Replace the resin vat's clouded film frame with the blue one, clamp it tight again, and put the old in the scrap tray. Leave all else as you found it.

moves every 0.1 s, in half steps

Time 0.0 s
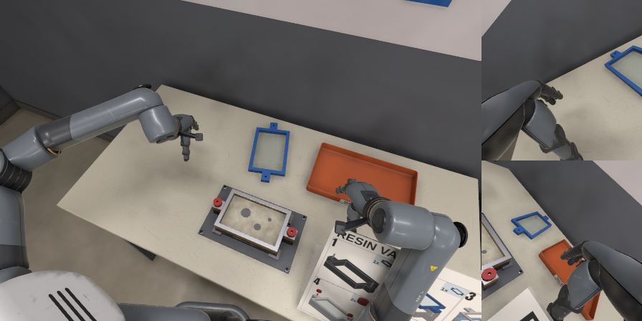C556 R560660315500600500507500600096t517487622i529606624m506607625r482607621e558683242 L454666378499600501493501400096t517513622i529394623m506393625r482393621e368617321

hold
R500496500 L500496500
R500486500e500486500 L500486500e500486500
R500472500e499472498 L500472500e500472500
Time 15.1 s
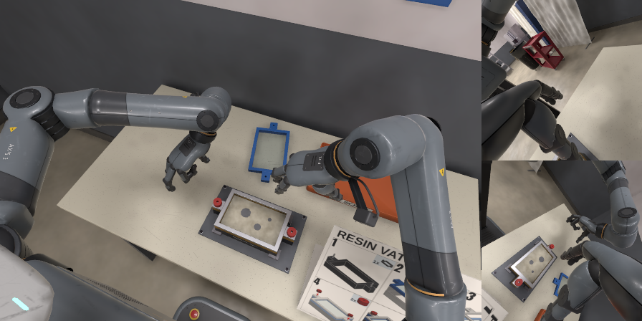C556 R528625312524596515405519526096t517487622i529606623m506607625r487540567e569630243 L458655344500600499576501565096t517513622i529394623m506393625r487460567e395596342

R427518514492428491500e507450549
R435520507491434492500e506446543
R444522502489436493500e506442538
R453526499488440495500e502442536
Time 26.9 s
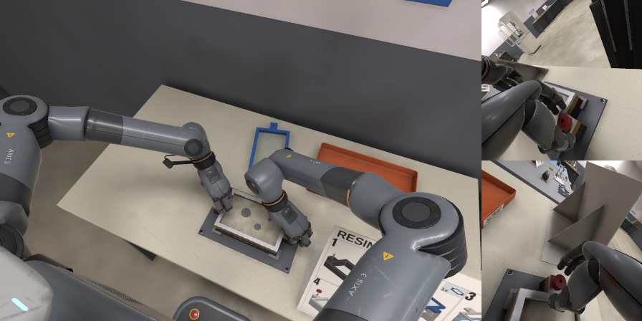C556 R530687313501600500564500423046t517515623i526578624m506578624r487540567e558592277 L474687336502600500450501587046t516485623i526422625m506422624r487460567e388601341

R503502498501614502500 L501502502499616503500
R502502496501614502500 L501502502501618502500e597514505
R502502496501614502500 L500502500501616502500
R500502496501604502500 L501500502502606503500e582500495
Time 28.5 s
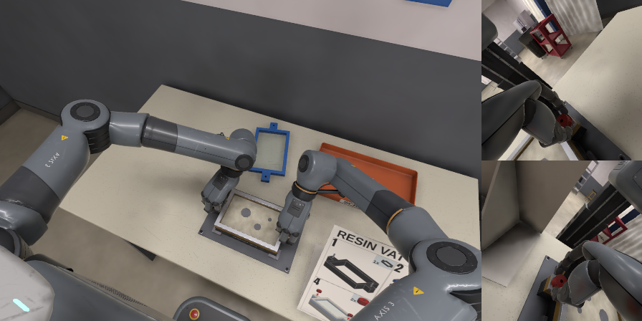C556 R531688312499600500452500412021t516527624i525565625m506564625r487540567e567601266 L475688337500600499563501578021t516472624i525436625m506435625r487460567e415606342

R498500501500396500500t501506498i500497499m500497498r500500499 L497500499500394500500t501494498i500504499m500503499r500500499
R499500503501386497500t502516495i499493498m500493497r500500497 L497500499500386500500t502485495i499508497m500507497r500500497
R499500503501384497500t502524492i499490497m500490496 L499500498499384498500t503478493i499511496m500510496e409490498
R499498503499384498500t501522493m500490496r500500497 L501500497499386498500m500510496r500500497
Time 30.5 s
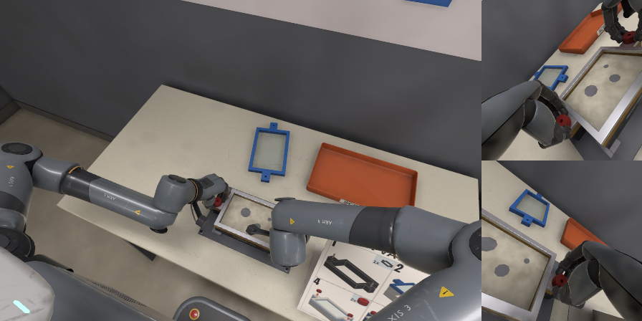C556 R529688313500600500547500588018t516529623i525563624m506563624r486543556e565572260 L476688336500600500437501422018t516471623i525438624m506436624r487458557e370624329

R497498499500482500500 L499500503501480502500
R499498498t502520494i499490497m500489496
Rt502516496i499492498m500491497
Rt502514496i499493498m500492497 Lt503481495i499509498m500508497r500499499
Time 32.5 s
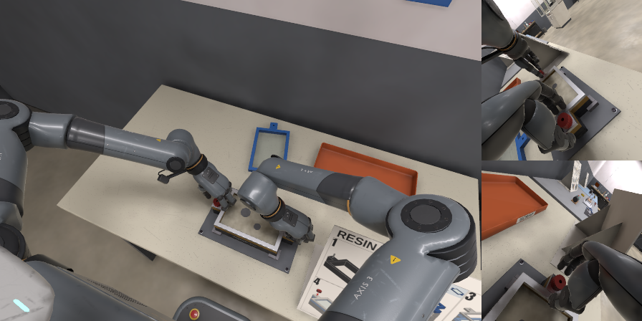C556 R529687313500600500590500456046t517515623i526578624m506578625r487540567e559590276 L474687337501600501419500558046t517485623i526422625m506422624r487460567e378601338

R502502496500592500500 L501498497498596501500
R502502496500606500500 L501498497499610503500
R503502498500612500500 L501498497499616503500e598522516
R503502498501614502500 L502500499499616503500
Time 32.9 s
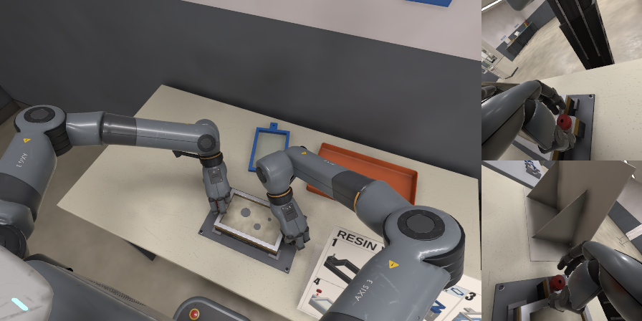C556 R530688313500600500534500406046t517515623i526578624m506578625r487540567e560598275 L474687337502600500483500599046t517485623i526422625m506422624r487460567e394608341

R502502499501614502500 L502500499499616503500e599506504
R501502497500610500500 L501502497499612503500e590490500
R501502497500594500500 L500502500499596503500
R499504498503570501500 L500502500501572502500e548492496
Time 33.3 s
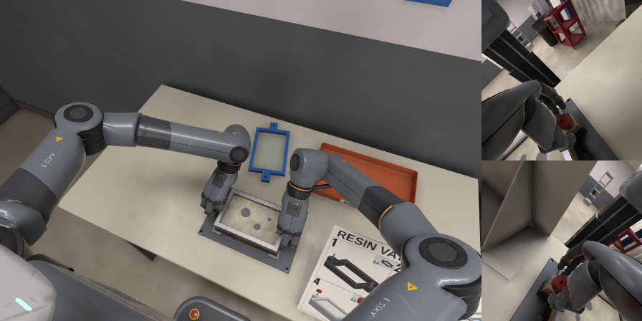C556 R531688312500600499456499410046t517515623i526578624m506578625r487540567e567603266 L474687337501600498559501581046t517485623i526422625m506422624r487460567e412608342

R497502499503538501500 L499502498501540502500
L497500499501514502500
R498500501500500500500
hold
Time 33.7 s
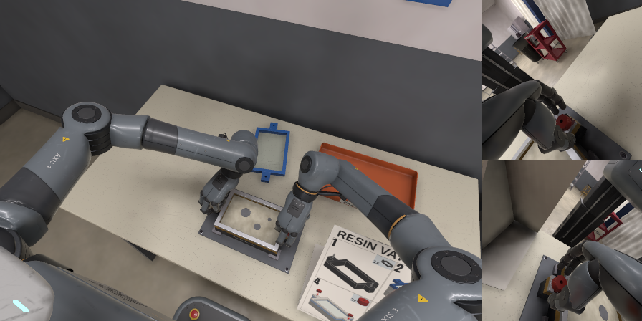C556 R530688312500600500441500419046t517515623i526578624m506578625r487540567e568604263 L474688337500600499573501569046t517485623i526422625m506422624r487460567e415607341

Rt500503500i500497500m500496499 L500500500t500497500i500503500m500503500
R502500499500498500500t500509500i499492500m500491500 L502500499500498500500t500491500i499509500m500509500
R502500499500496500500t500512500i499489500m500488500 L502500499500496500500t500488500i499512500m500512500
R500500500500492500500t500511500i499489500m500488500 L500500500500492500500t500489500i499512500m500512500
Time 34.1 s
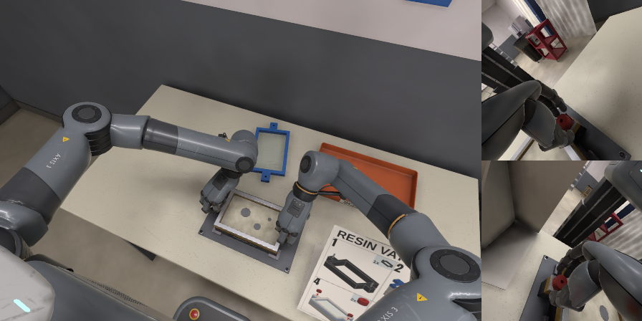C556 R531688312500600500442500418031t517523624i526571624m506570625r487540567e568604263 L474688337500600499572501570031t517478624i526430625m506430624r487460567e415607341

R498500501500480500500t500509500i499490500m500494500 L499500498500480500500t500490500i500505500m500505500
R498500501500442500500t500498500i500496500m500495500 L499500498500442500500t500497500i500505500m500502500
R498500501500404500500t500500499i500501500m500499499 L497500499500404500500t500498499i500503499m500502499e441500506
R498500501500388500500t500510497i500498499m500495498r500500499e468474548 L497500499499388498500t501489496i499507497m500506497r500500497
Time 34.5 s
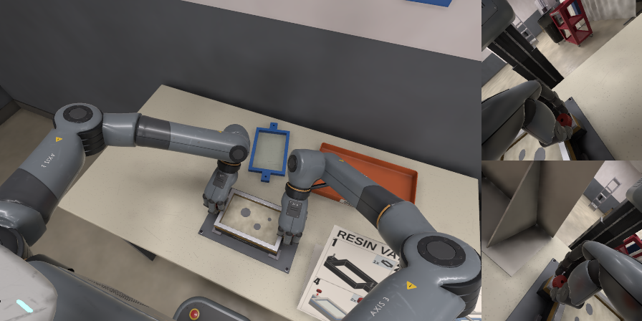C556 R531689312499600500480500402022t517525624i525564625m506563625r487540567e564603269 L474688337500600499537501593021t516473624i525436625m506435625r487460567e408607342

R499498503502384499500t501520495i499493498m500492497r500500497 L497498499499386498500t503480493i499511496m500510496
R499498503501382497500t502523493i499488496m500490496 L499498498500384500500t503479493m500510496r500500497
R500498500499386498500r500500497 L501498497500386500500i499511497m500511496r500500497e404478488
R500498500499390498500t502522493i499488496m500488495r500500497 L501498497501388497500i499512497r500500497
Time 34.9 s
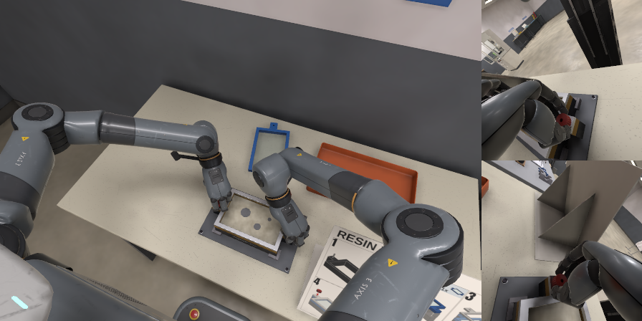C556 R530689313499600500562500422018t517529623i525564624m506563624r487540564e559596276 L474688336500600500453500589018t516471623i525436624m506436624r487460563e389605340

R498498501500396500500r500500497 L502498499501394497500r500500497e423460482
R498498501500414500500r500500497e497462499 L502498499501412497500t503480493r500500497e454452487
R500498500500434500500r500500497 L502500499502432499500
R500498500500442500500 L501500502500442500500r500499497
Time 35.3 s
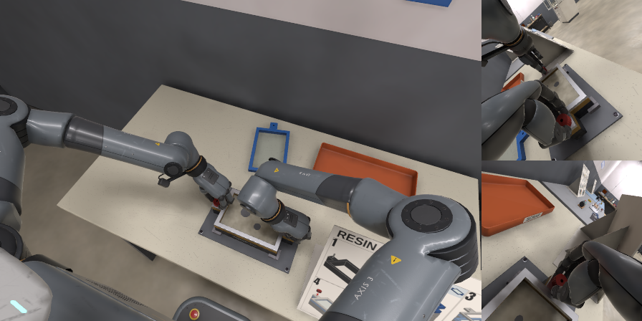C556 R529689313500600500597500477018t517529623i525564624m506563624r487540560e559588276 L475688336500600501409500540018t517471623i525437625m506437624r487459559e378596337

R500498500500442500500r500501498 L500498500499444498500
R498498501500440500500e503486489 L502500499499440498500e453546478
R498498501502438499500 L502500499500436500500t503479493r500499499
R500498500502436499500t501522493r500501499e511468475 L502500499502434499500
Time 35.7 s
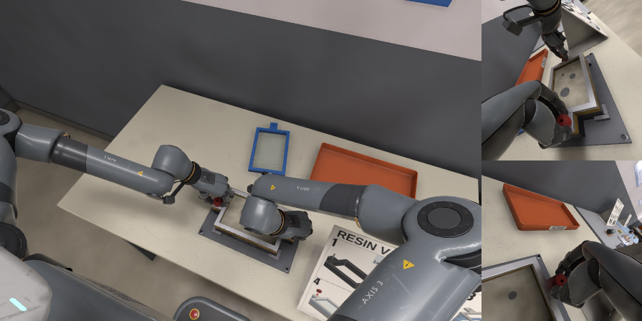C556 R529688313500600500597500522018t517529623i525563624m506563624r487541558e561583272 L475688336500600500400500497018t516472623i525437625m506437624r487458557e370603333

R500498500500426500500 L502500499502424499500
R500498500500406500500 L502500499502404499500
R499498498500400500500e523458443 L503500501502398499500e517584486
R499498498500414500500 L503498501502410499500
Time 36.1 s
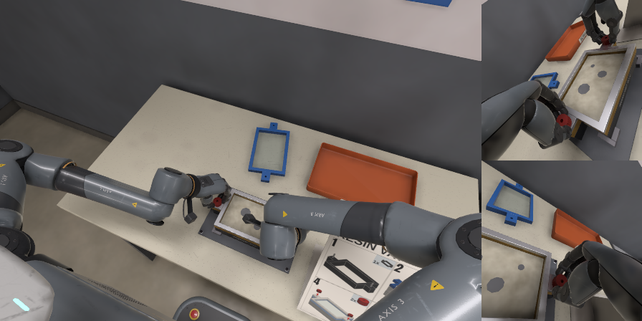C556 R529688313500600500563500578018t516529623i525563624m506563624r487542557e565575262 L476688336500600501423501436018t516472623i525437625m506437624r486458557e367621328

R499500498500440500500 L503498501500438500500
R500500500501472502500 L502498499501470502500
hold
R498498501
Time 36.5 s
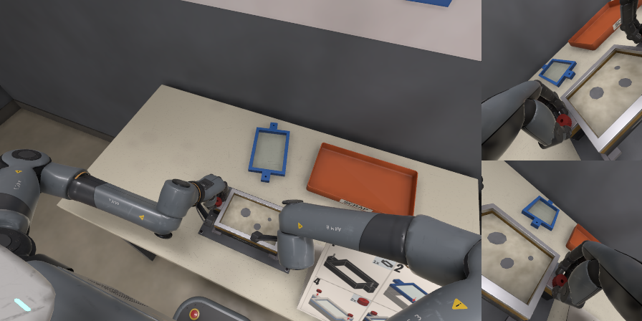C556 R529688313500600500539500592018t516529623i525563624m506563624r487542557e567572257 L476688336500600501444501417018t516472623i525437625m506437624r486458557e372628328

hold
Rt502513497i500494499m500493498 Lt502488497i500506498m500505498
R500496500500502500500t500501500i500499500m500499500 L502498499500502500500t500499500i500501500m500501500
R500496500500506500500t500499500i500501500m500501500 L500496500500506500500t500501500i500499500m500499500
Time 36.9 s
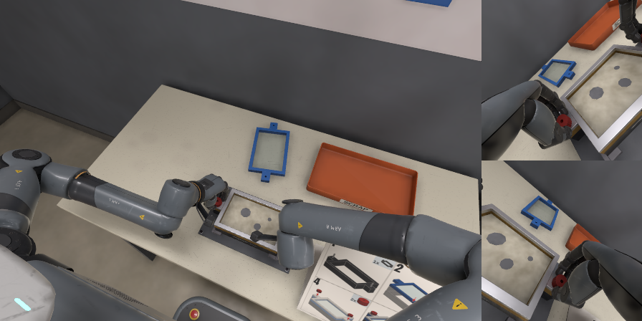C556 R529688313500600500541500591020t516527624i525564625m506564625r487542557e567572257 L476687336500600501443501418020t516473623i525437625m506437624r486458557e372628328

R498496501500508500500t500499500i500501500m500501500 L500496500500508500500t500501500i500498500m500498500
R500496500500530500500t500499499i500502499m500502499 L500496500500530500500t500501500i500498500m500498500
R500498500500572500500t500498499i500503499m500502499e484522548 L499498498498572501500t500502500i500497500m500497500
R500500500500598500500t501493499i501508500m500509499r500499503 L497500499498598501500t500507500i501491500m500492500r500501503
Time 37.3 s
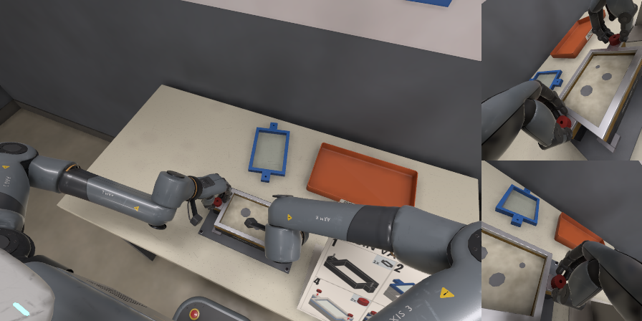C556 R529687313499600501571500570025t515525623i525567624m506566624r487542557e565575262 L476687335499600501417500444025t516475623i525434625m506433624r487458557e368622328

R499500503499600498500t501489500i501513501m500512500r500499505 L495502503500600500500t501511500i501488500m500488500r500502506e490408519
R501502502497594499500t501491501i501510501r500498506 L497502502499594498500t501508500i501490500r500502506
R502502499500580500500r500499506 L500498500497580499500r500501506
R502502496500564500500t500499500 L501496502499564498500t500501500r500500504
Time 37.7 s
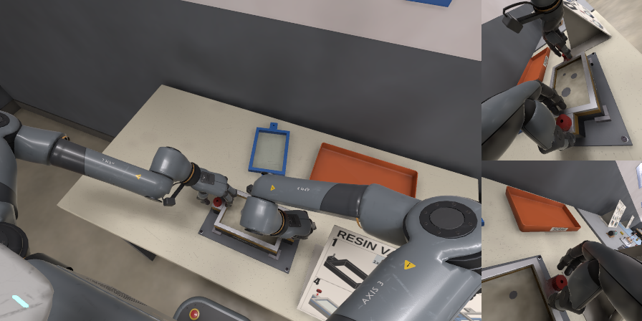C556 R529688314500600500599500513046t516515624i526578625m506577624r487540565e561583272 L475687336501600501400501506045t517484623i526422625m506422624r487460564e370603333

R502500496500558500500r500500503 L499498503500556500500r500500503
R501500497500556500500 L497498502499556503500e542464518
R500500500500562500500e490522515 L498500501499564503500e527514515
R500500500498570501500 L499500498498572501500e520556507
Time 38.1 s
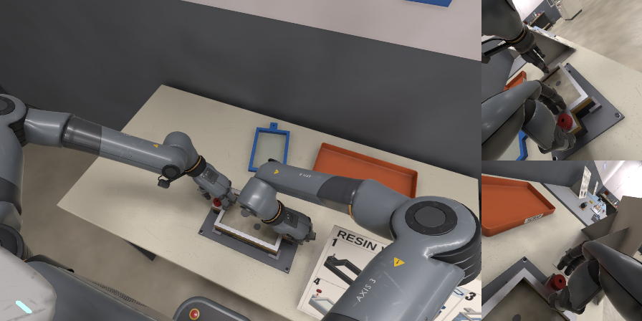C556 R529688313500600501594500467046t517516623i526578625m506578624r487540566e559588275 L475687336501600502413500549046t517485623i526422625m506422624r487460566e378596337

R501500502498576501500 L498498497497578499500
R502502499500588500500 L496500498498592501500
R503500498500602500500 L500500500499606503500
R503500498500612500500 L503500498499616503500e598522518
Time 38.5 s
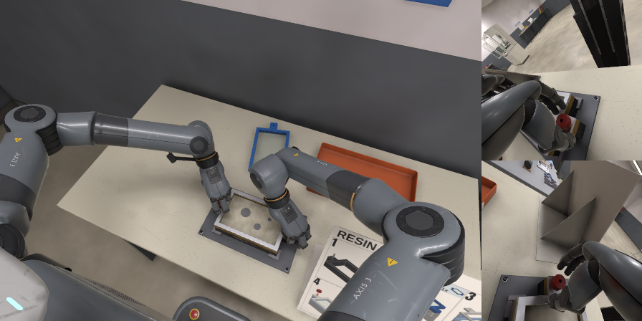C556 R530687313500600500549500413046t517515623i526578625m506578624r487540567e559595276 L474687337502600500466500594046t517485623i526422625m506422624r487460566e388606340

R503502498500614500500 L503498498498618501500
R502502496501614502500 L501498502499616503500e597508505
R501500497501614502500 L499500503499616503500e594494500
R501502497500600500500 L500502500501602502500
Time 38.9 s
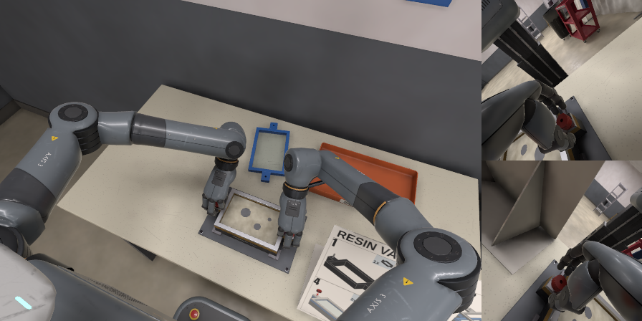C556 R530688312500600500467500405046t517515623i526578625m506578624r487540567e565602269 L474687337502600498549501587046t517485623i526422625m506422624r487460566e408607342

R501504497500580500500 L501502497501580502500e557492495
R499502498503548501500 L499502498502548503500
L498500501501520502500
hold
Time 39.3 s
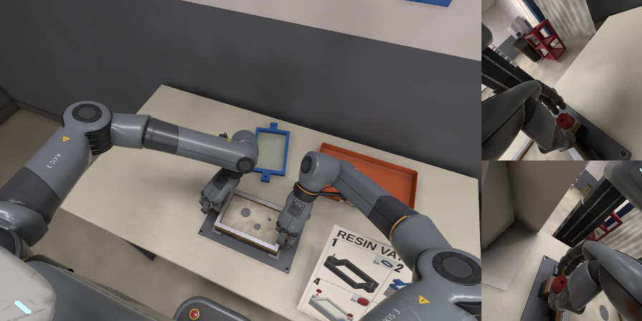C556 R530688312500600500441500419046t517515623i526578625m506578624r487540567e569604262 L475688337500600499573501569046t517485623i526422625m506422624r487460566e416606341

L497500502
Rt500502500i500498500m500499500 Lt500498500i500502500m500502500
Rt500507500i499493500m500493500 L501500497501498502500t500493500i499507500m500507500
R502500499500498500500t500512500i499488500m500488500 L501500497500496500500t500488500i499512500m500512500
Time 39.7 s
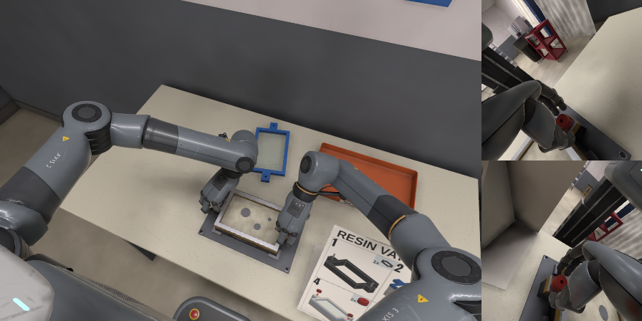C556 R530688312500600500442500419038t517519623i526573625m506574624r487540567e569604262 L474688337500600499572501569038t517481623i526427625m506426625r487460566e416606341

R500500500500494500500t500511500i499488500m500488500 L500500500500494500500t500489500i499512500m500512500
R498500501500488500500t500510500i499494500m500490500 L498500501500488500500t500490500i499506500m500510500
R498500501500454500500t500498500i499494500m500495500 L497500499500454500500t500497500i499506500m500505500
R498500501500412500500t500502499i500498499m500499499 L499500498500412500500t500500499i500503499m500501499e443502505
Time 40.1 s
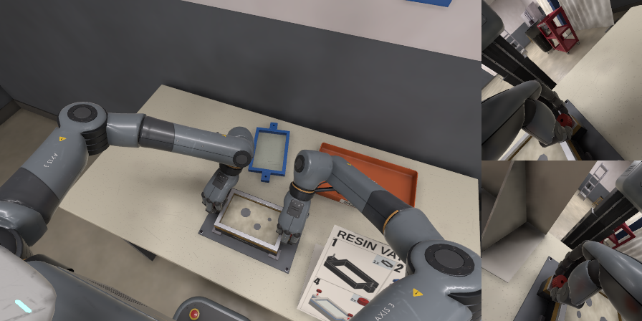C556 R531688312499600501464500407022t517525624i525563625m506563625r487540567e567604265 L474688337500600499552501585021t516473624i525436625m506436625r487460566e413607342

R499500503499388498500t501512497i500494498m500496498r500500498 L497502499500390500500t501491497i499507498m500505497r500500498
R499498503499384498500t502521494i499492497m500493497r500500497e468470548 L499500498499386498500t502481494i499509497m500508496r500500497e413494501
R499498503499386498500t502522493i499490497m500492496 L499498498499384498500t503478493i499511496m500510496
R498498501500386500500t501522493i499488496m500490496r500500497 L501498497500384500500t504478493i499512496m500511496r500500497e402482489
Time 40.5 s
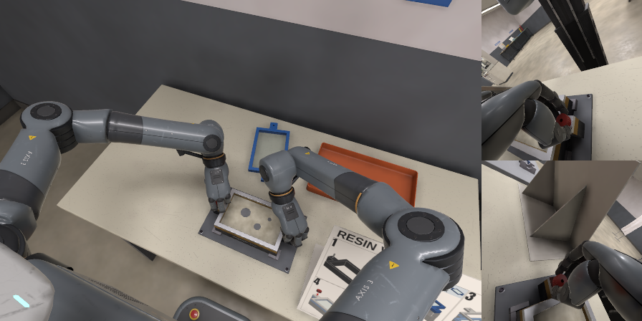C556 R530689313500600500538500407018t517529623i525563624m506563624r487540564e560598275 L474688337500600500479500598018t516471623i525437624m506436624r487460564e395606341

R498498501502388499500m500489496r500500497 L501498497500388500500r500500497
R498498501502392499500r500500497 L502500499501392497500e421460483
R497496499500408500500t502521493r500500497 L502500499501408497500m500510496r500500497
R499498498500426500500 L500500500501426497500e469456490
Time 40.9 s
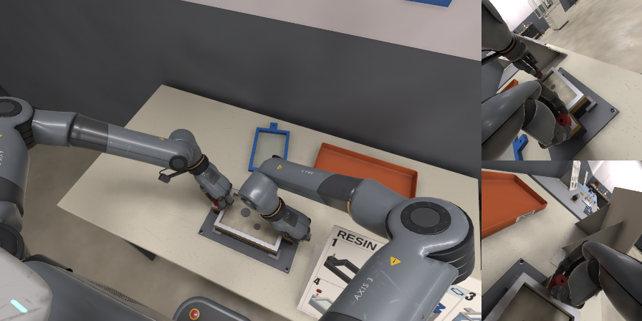C556 R530688313500600500595500467018t517529623i525563624m506563624r487540560e559591276 L475688336500600500413500549017t517471623i525437624m506437624r487460560e380599338

R500498500500440500500r500501497 L501500502502440499500
R498498501500444500500 L502500499502444499500r500499498
R498498501500442500500 L501500497499444498500
R497498499500438500500t501519494i499490497m500491496r500501499 L501500497499438498500e444584470
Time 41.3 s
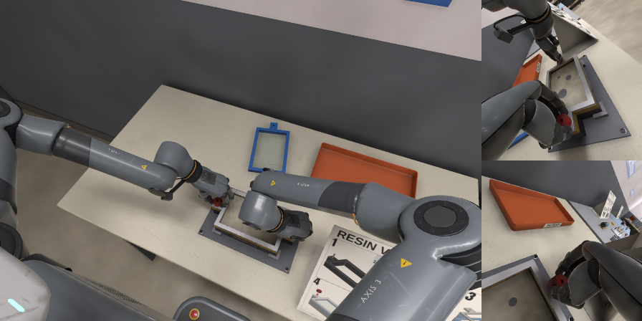C556 R529688313500600499599500512018t517528623i525562624m506563624r487541557e560585274 L475688336500600500400500508017t517472623i525437624m506437624r487459558e374596336

R497498499500436500500t502521493i499489497m500490496 L502500499500434500500r500499499
R499498498500432500500r500501499e512466473 L502498499502430499500
R499498498501416502500t502521493i499488496r500501499 L502500499502414499500
R499500498501400502500 L503500501502396499500
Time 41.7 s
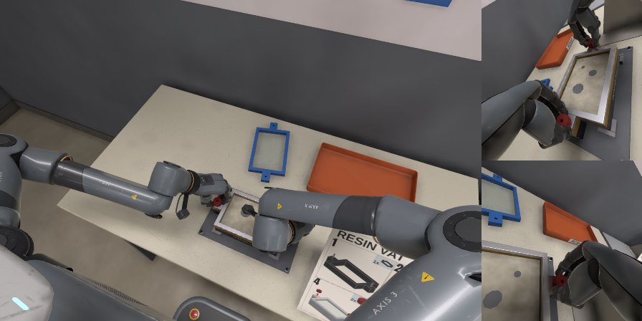C556 R529688313500600500576500565018t517529623i525562624m506563624r486543556e564578267 L476688336500600500413500451017t517472623i525437624m506437624r487458557e366615329

R499500498500406500500 L503500501502404499500
R499500498500426500500e514470455 L503500501502424499500e535560496
R499500498500460500500 L503500501500458500500
L501498502501486502500
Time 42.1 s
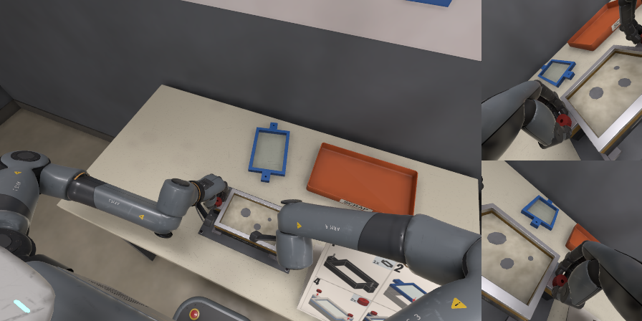C556 R528688312501600500539500592018t516529623i525562624m506563624r486543556e567572258 L476688336500600501444501417017t516472623i525438624m506437624r487458557e371628327

Rt502518495i499490497m500491496
Rt502520494i499489497m500490496
Rt502516495i499491497m500492496 L501500502500500500500t502483495i499508497m500507497r500499500
Rt500506499i500497499m500497499 L503498501500502500500t501494499i500503499m500502499
R500498500500504500500t500499500i500501500m500501500 L502496499500504500500t500501500i500499500m500499500r500501500
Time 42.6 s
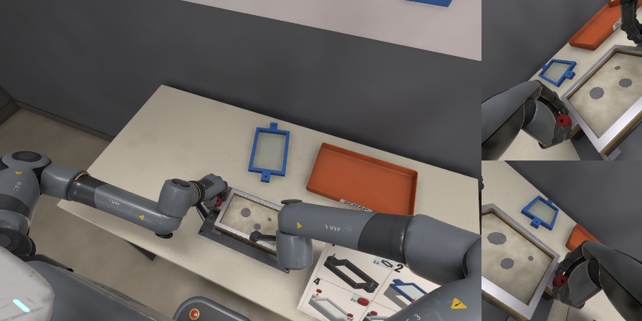C556 R528688312500600500540500592019t516528623i525563625m506564624r486543556e567572258 L476688336500600501444501417018t516472623i525437624m506437624r486457557e371629327

R500498500500508500500t500499500i500501500m500501500 L502496499500506500500t500501500i500499500m500499500r500501500
R500496500500516500500t500498500i500502500m500502500 L502496499500516500500t500501500i500498500m500498500
R501496502501554502500t500498500i500502500m500502500 L499498498501556502500t500501500i500497500m500498500
R501498502500592500500t500495500i501507500m500506500r500499502 L498500497499594503500t500504500i501493500m500493500r500500502
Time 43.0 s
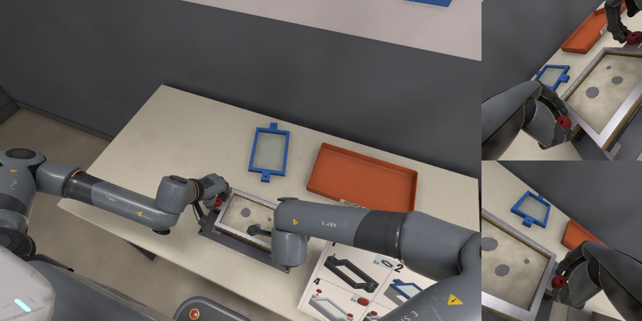C556 R529688313500600500558500582024t516525623i525565625m506566625r486543556e566574260 L477687336500600502428501430023t516475623i525435624m506435624r487458557e369624328

R499500503500602500500t501489500i501511500m500511500r500499505e475538565 L496500500498602501500t501511500i501488500m500488500r500501505e479412516
R499502503500598500500t501491500i501511500m500510500r500498507 L497500502497598499500t501510500i501489500m500489500r500501505
R503502501499586498500r500498506 L498500501499586498500t500506500r500501506
R503500498497572499500r500499505 L500500500499572498500r500500505
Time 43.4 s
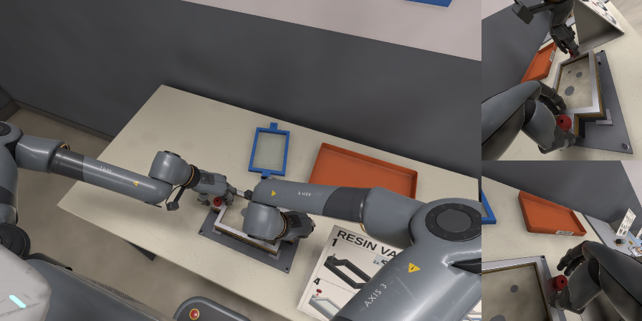C556 R529688314500600500597500523045t517516623i526577625m506577625r487540563e561583272 L475687336500600501400500495045t517485623i526423624m506423624r487460563e368606332

R502498496500562500500m500501500 L498498501500564500500r500500504
R501500497500560500500r500500502 L498498501498560501500
R500500500500564500500 L498500501499564503500e537496516
R501500502500572500500r500500501 L500500500498574501500e524544510
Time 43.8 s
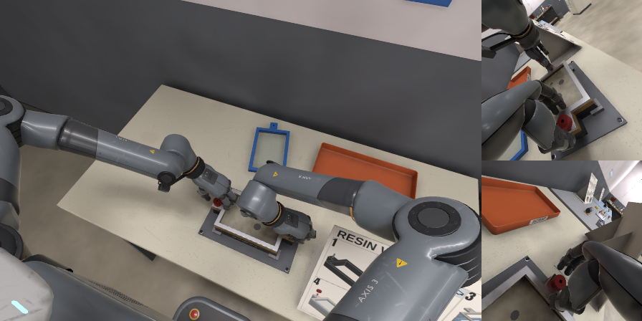C556 R529687313500600500597500475046t517515623i526578625m506578625r487540566e560589275 L475687336501600502409500541046t517485623i526422624m506422624r487460566e377597337

R503502501500576500500 L499500498497578499500
R502500499500586500500 L499500498498590501500
R501500497500602500500e505532497 L499500498499606503500
R503502498499612503500 L501500497499614503500
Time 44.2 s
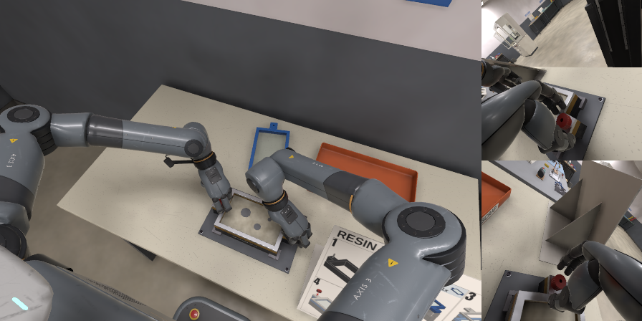C556 R530687313501600500560500420046t517515623i526578625m506578625r487540567e560596276 L474687336502600501454500589046t517485624i526422624m506422624r487460567e387606340

R503502498501614502500 L502498499498616501500
R502502496500612500500 L500500500499616503500e602510506
R501502497500612500500 L500500500499616503500e595492501
R501502497501602502500 L500500500499604503500
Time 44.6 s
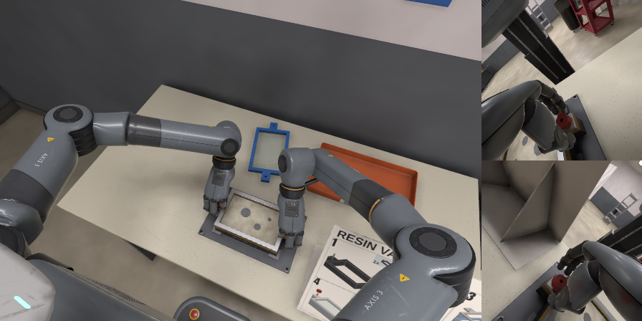C556 R530688313501600500479500402046t517515623i526578625m506578625r487540567e565603269 L474687337502600499538500592046t517485624i526422624m506422624r487460567e407608342

R501502497501582502500 L500500500501584502500e560494496
R499502498501550502500 L499500498501554502500
R498500501502520499500
R498500501 L498502501501504502500
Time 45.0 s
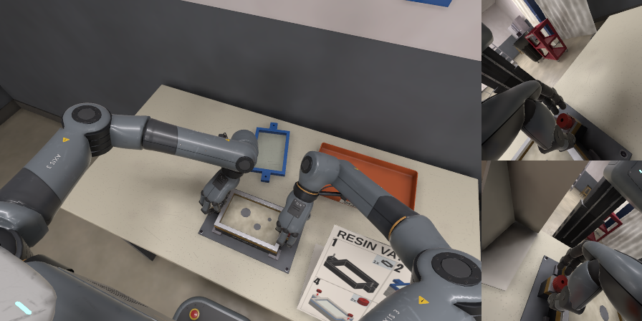C556 R531688312500600500441500419046t517515623i526578625m506578625r487540567e569604262 L475687337500600499572501569046t517485624i526422624m506422624r487460567e415607341

L497502502
R500500500t500501500i500499500m500499500 Lt500498500m500501500
R501500497501498502500t500507500i499493500m500493500 L501498497t500493500i499506500m500506500
R501500497501496502500t500512500i499488500m500488500 L501498497500498500500t500488500i499511500m500512500
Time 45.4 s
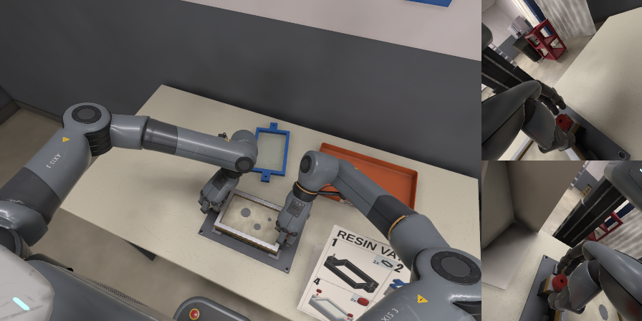C556 R530688312500600500442500419043t517517623i526576625m506576625r487540567e569604262 L474688338500600499572501569043t517483624i526423624m506424624r487460567e415607341

R500500500500494500500t500512500i499488500m500488500 L500500500500494500500t500488500i499511500m500512500
R498498501499490498500t500510500i499494500 L500500500500490500500t500489500i499511500m500511500
R498498501500458500500t500498500i499494500m500494500 L499500498500458500500t500497500i500504500m500505500
R498500501500416500500t500502499i500498499m500498499e472484548 L499500498500416500500t500503500i500504500m500499500e447500504
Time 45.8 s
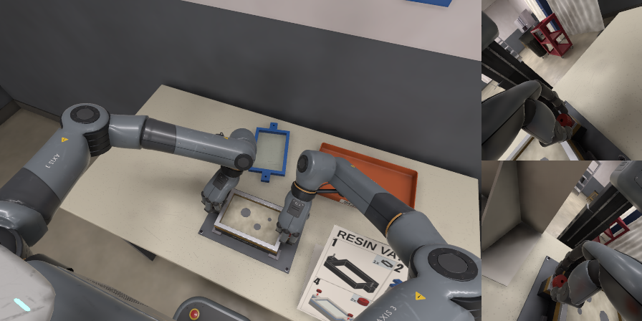C556 R531688312500600500455500411022t517526624i525565625m506565625r487540567e567604265 L475688337500600499561501579021t516473624i525435625m506435625r487460567e413608341

R499500503500392500500t501511497i500494498m500495497r500500498 L497500499499392498500t501494498i500502499m500503498
R499498503499386498500t502520494i499492497m500493496r500500497 L497500499499386498500t502484495i500506498m500507497r500500497e413496501
R499498503499384498500t501521493i499490497m500491496 L499500498499384498500t503477492i499510496m500512495
R501498502500382500500r500500497 L501498497500382500500r500500497e400478490
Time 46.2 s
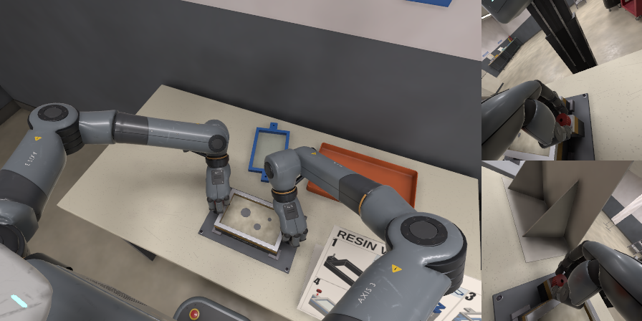C556 R530688313500600500536500407018t518529623i525563624m506563624r487540564e561599274 L474688337501600500482500598018t516471623i525436624m506436624r487460564e395607341

R500498500502388499500r500500497 L501498497500386500500i499511497r500500497
R498498501502392499500r500500497 L501498497501392497500r500500497
R498498501499406498500r500500497 L502498499501406497500t502480494r500500497e443456484
R500498500499424498500 L502498499499424498500r500500497
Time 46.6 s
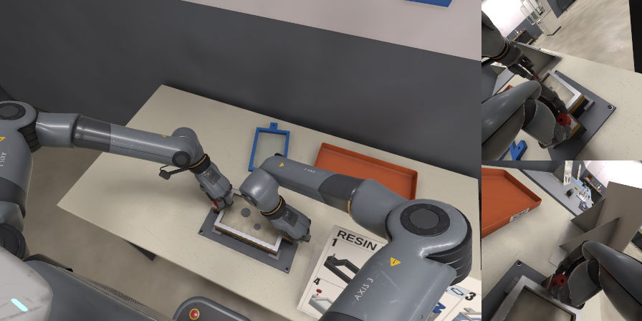C556 R529688313500600500592500461018t517529623i525563624m506564624r487540560e559591276 L475688336500600501417500556018t517471623i525436624m506436624r487460561e379600338

R500498500500438500500t502518494r500501497 L501498502502436499500
R500498500500442500500 L500498500502440499500r500499498
R500498500500440500500 L502498499499440498500
R500498500500438500500r500501499 L502498499499438498500
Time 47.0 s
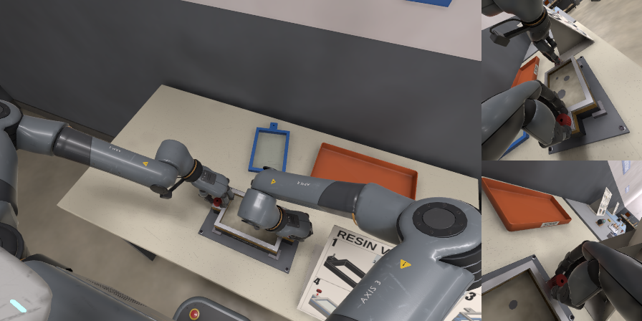C556 R529688313500600500600500507018t517529623i525563624m506563624r487541558e561586273 L475688336500600500401500512018t516471623i525437624m506436624r487459558e373599335

R500498500500436500500e511466475 L502498499502434499500r500499498
R498498501501430502500 L503500501502428499500
R499498498501414502500 L503500501502412499500
R499498498500400500500 L504500502502398499500
